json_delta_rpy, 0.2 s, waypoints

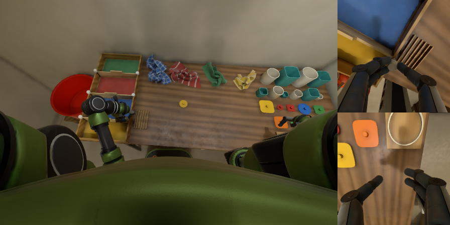R 259 -610 126, 0 0 -100, -100 -2 0, 45, tips 0 -32 146, 12 30 147, -12 30 147. L 338 237 109, 1 1 -100, 35 -94 0, 12, tips 0 15 146, 12 -13 146, -12 -16 146. Base. Head 0 69. Camera 87 -1 837, 36 0 -93, 0 -100 0

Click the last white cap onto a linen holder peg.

{"right": {"thumb": {"thumb_x": 0.0, "thumb_y": -0.3, "thumb_z": 0.0}, "index": {"index_x": 0.0, "index_y": -0.3, "index_z": -0.1}, "middle": {"middle_x": 0.0, "middle_y": -0.3, "middle_z": -0.1}}, "left": {"position": {"x": 0.8, "y": 0.3, "z": -2.2}, "rotation": {"roll": 0.3, "pitch": 0.0, "yaw": 0.0}, "grip": 0.00, "thumb": {"thumb_x": 0.0, "thumb_y": -8.5, "thumb_z": -2.9}, "index": {"index_x": 0.0, "index_y": 5.5, "index_z": -2.1}, "middle": {"middle_x": 0.0, "middle_y": 8.1, "middle_z": -2.6}}, "head": {"pan": 0.0, "tilt": -0.1}}
